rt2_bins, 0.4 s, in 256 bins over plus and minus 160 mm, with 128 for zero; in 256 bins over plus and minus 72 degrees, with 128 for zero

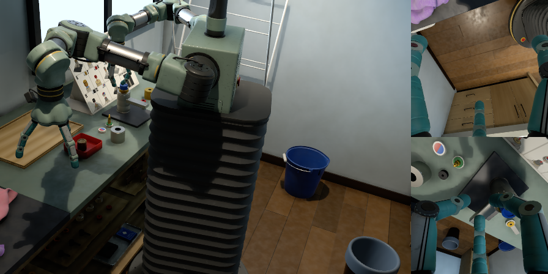R 441 -303 984, 0 0 -100, -13 -99 0, 31, tips 0 -23 146, 21 12 146, -20 12 146. L 348 492 1138, 0 0 -100, 0 -100 0, 142, tips 0 82 147, 71 -41 147, -71 -41 147. Base. Camera -110 1422 1786, 7 -86 -50, -98 -15 11

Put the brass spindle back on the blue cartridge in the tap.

0 133 165 83 128 128 128 227 128 131 127 124 126 127 132 126 127 128 129 127 128 128 128 0 128 128 128 128 128 128 128 128 128 128 128 128
